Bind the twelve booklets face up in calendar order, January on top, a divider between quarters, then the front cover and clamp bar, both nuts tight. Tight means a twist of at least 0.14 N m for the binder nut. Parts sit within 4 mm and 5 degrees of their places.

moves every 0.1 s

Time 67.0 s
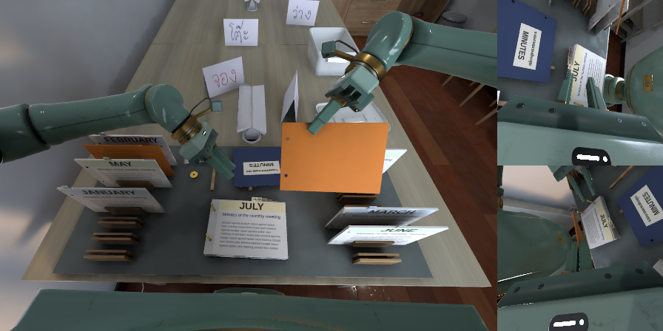C557 R529580322436557448511573567002e606535292 L487607315564570469497462408026e393555291 E502556

R467518481481502500500 L451479506508499501500
R467521481480502500500 L449484507509500500500
R466526482481502499500 L448489508509500500500
R465531483482502499500 L447493508509500500500
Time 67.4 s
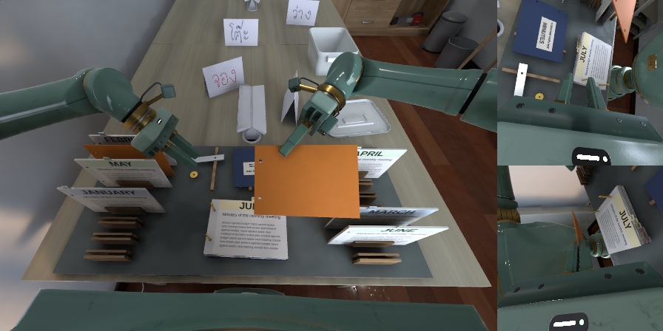C557 R515589314435541436513589543002e597546297 L465600318564574480499475403026e379548279 E502556

R465535484483503500500 L446497508510500500500
R466537485484503500500 L446500508510500500500
R468538485484502499500 L447502508510500500500
R469538486485502499500 L448504508509500501500
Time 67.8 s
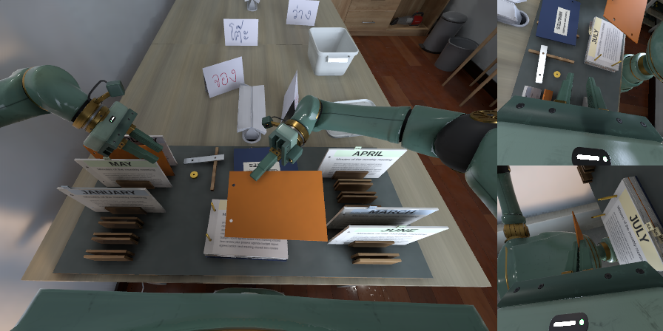C557 R500605307434524429515597519002e583560299 L442599322565576492499490400026e370545265 E502556

R475534489489502499500 L454505507508500501500
R486526494494501500500 L465505505506500500500
R496515498 L478503503504500500500
R500506500 L490501501
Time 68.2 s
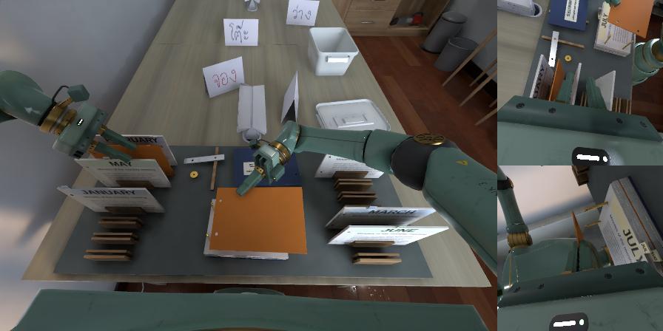C557 R494616304433516428516598508002e573570298 L427601324565576499499499400026e367544258 E502556

hold
hold
hold
R493501501499500499500
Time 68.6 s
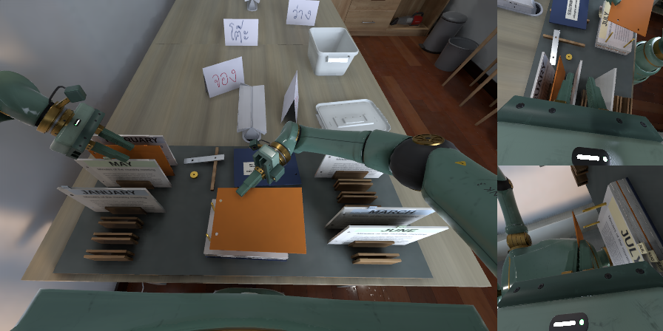C557 R493616304433517428516598508002e573570298 L426602324564577499499500400026e367543258 E502556

R486503501
R484504501
R487503501
R493504500
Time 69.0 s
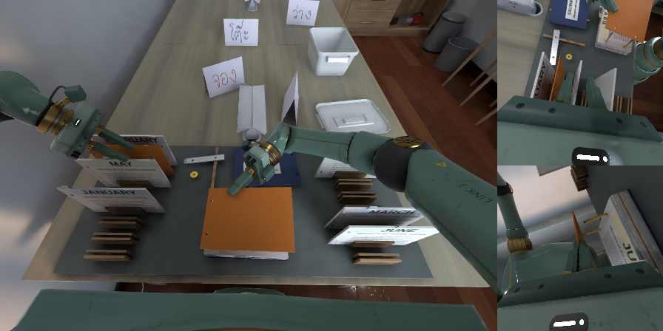C557 R487618305433517427517598507002e566571298 L426602324564577499499500400026e367543258 E502556

R497505500
R499507500
R500508500
R500511500499499499500
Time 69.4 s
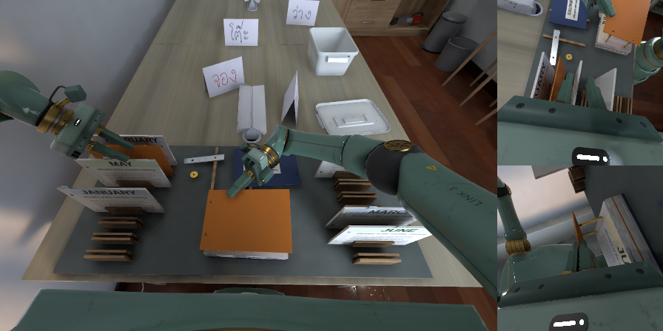C557 R487621305433517427517598507002e563573297 L426602324564577499499500400026e367543258 E502556

R500513499
R500510499501500499500
R500503500
hold
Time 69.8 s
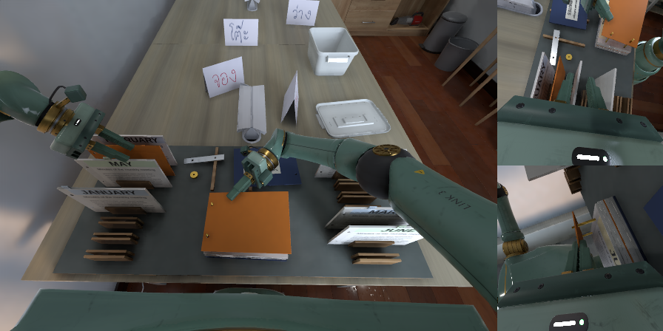C557 R487624305434517427517598507002e559575296 L426601324564577499499500400026e367543258 E502556

hold
R500500499500500500524
hold
hold
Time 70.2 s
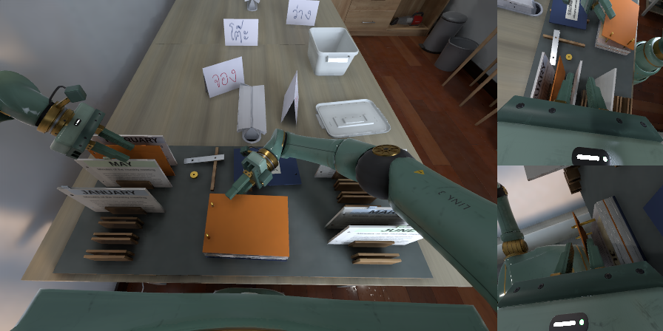C557 R487625305434517427517598507026e559575296 L426602324564577499499500400026e367543258 E502556

R500499500
hold
R500501502504500500500
R500502503508500500500
R501504505513500499500
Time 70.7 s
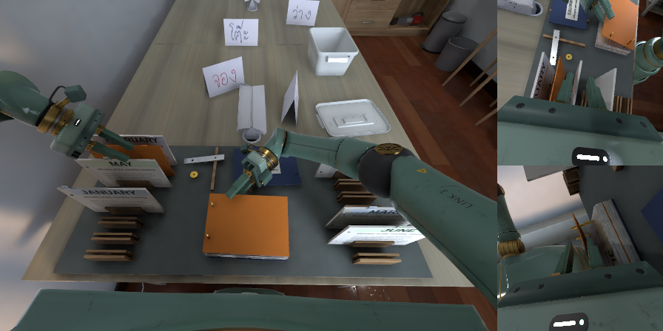C557 R487625305434521428517598513026e560574297 L426602324564577499499500400026e367543258 E502556

R501505507517500499500
R501505508519500499500
R501504506519500499500
R501505505519501499500
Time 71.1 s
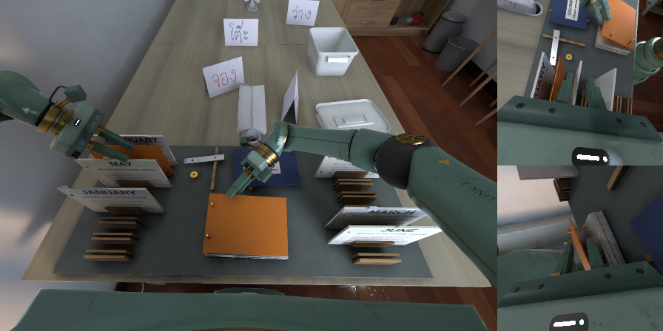C557 R487627308434540436518591538026e567569299 L426602324564576499499500400026e367543258 E502556

R500505504519501499500
R500504504519500499500
R501504504519500499500
R501504502519500499500
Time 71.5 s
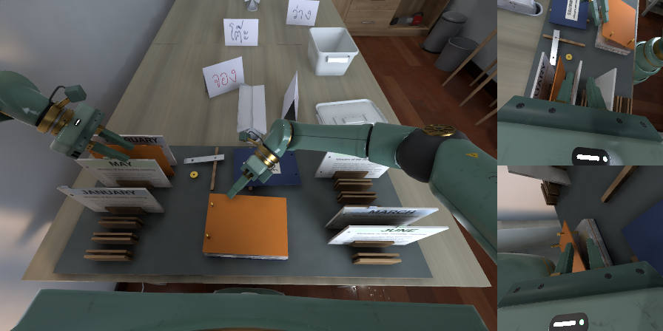C557 R487630310435557450520576561026e575565299 L426602324564576499499500400026e367543258 E502556

R500503502519500499500
R500497504518500499500
R503488505517500499500
R512475502515498500500
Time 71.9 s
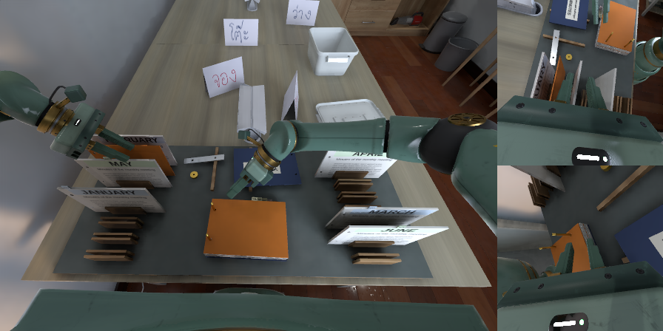C557 R487628312436569467520557580026e581559300 L426602324564576499499500400026e367543258 E502556

R523465496512496501500e531466498
R532462490510494502500
R537465485508493503500
R539469482507493502500
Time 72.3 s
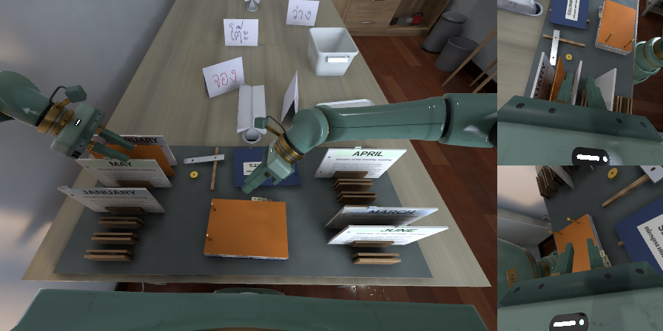C557 R500614309435572474513543589026e597546297 L426602324564576499499500400026e367544258 E502556

R540472481507493502500
R542475481508494502500
R545479480508495501500
R547484479509496500500
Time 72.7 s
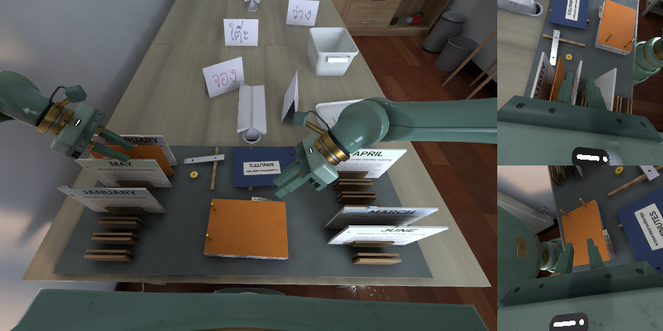C557 R518603301435573479505532595026e615538284 L426602324564576499499500400026e367544258 E502556

R547489479509497500500
R548494480509498500500
R549497480509498499500
R549500480509499499500
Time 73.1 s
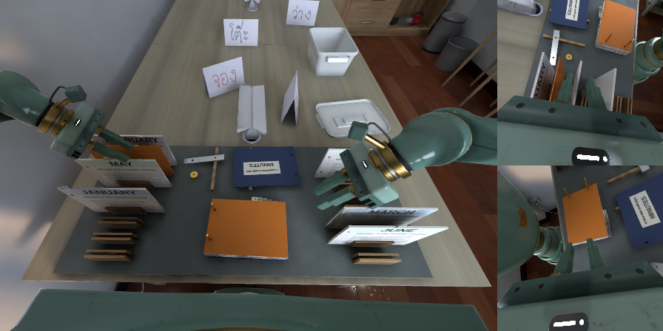C557 R538599293435575488502518598026e631536262 L426602324564576499499500400026e367544258 E502556

R550502480508500499500
R551504481508500499500
R549506483508499499500
R539506486506499499500
